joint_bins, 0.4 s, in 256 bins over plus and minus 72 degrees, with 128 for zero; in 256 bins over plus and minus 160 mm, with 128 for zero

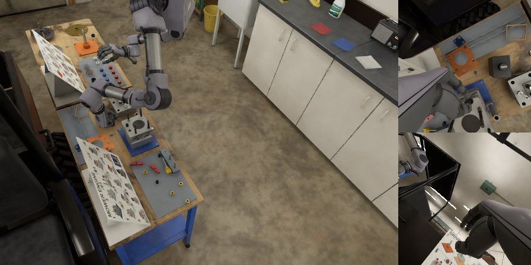R joints -7 -1 77 121 -64 -132, 412 -1 217, 64 70 -33, 11 34 93, 30, tips 15 24 125, 22 69 125, 5 70 125, -13 69 122, -33 70 109. L joints -32 43 115 51 -83 71, 197 364 178, -45 -65 -61, -34 -51 79, 1, tips 14 -35 125, 21 -58 126, 5 -44 67, -12 -41 60, -27 -38 55. Torso joints 721. Base. Camera -319 1189 1256, 6 -62 -78, -97 -21 9

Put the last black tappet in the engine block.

128 128 128 128 128 128 80 128 128 128 128 128 128 128 128 128 128 128 128 128 128 128 122 140 120 153 150 95 0 128 127 128 128 128 128 128 128 128 128 128 128 128 128 128 128 128 128 128
